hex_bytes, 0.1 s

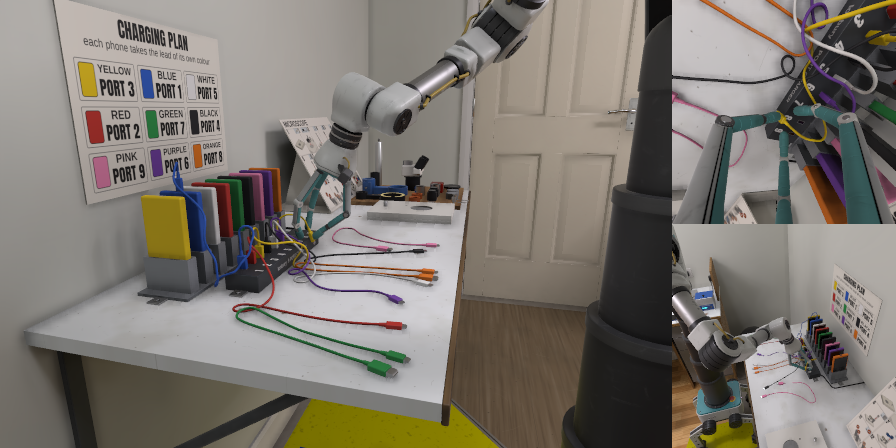R -59 244 889, -35 91 21, -89 -39 24, 29, tips 0 -12 199, 23 10 200, -22 13 199. Base. Camera 286, 0 25 97, 100 2 0

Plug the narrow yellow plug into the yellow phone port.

800800800800800800E898007E68137C67F38008257EE807800800800
